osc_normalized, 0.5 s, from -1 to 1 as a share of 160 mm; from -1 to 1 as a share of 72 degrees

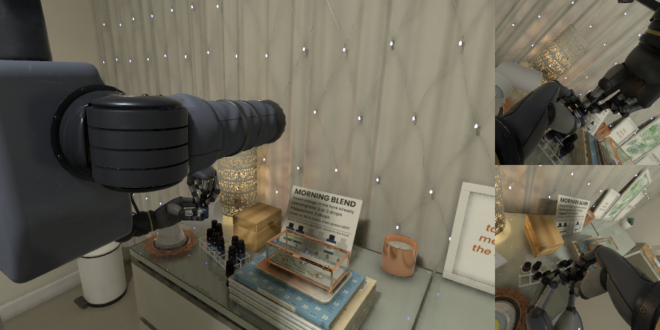R 446 40 205, 0 0 -100, 53 -85 0, 15, tips 15 30 124, 24 60 125, 5 60 124, -10 43 56, -22 42 51. L 445 46 175, 44 -90 2, -89 -44 -7, 19, tips 15 -28 124, 21 -62 126, 4 -62 124, -12 -60 121, -28 -58 109. Base. Camera -145 -527 545, 78 55 -28, 57 -82 -1

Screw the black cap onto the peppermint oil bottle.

[0.000, 0.000, 0.000, -0.002, -0.001, -0.008, 0.25, -0.010, -0.058, 0.002, 0.002, 0.067, 0.006, 0.006, 0.071, 0.008, 0.001, -0.008, 0.021, -0.002, -0.006, 0.019, 0.000, 0.000, 0.000, 0.000, 0.000, 0.000, 0.91, 0.000, 0.000, 0.000, 0.000, 0.000, 0.000, 0.000, 0.000, 0.000, 0.000, 0.000, 0.000, 0.000, 0.000, 0.000, 0.000, 0.000, 0.000]
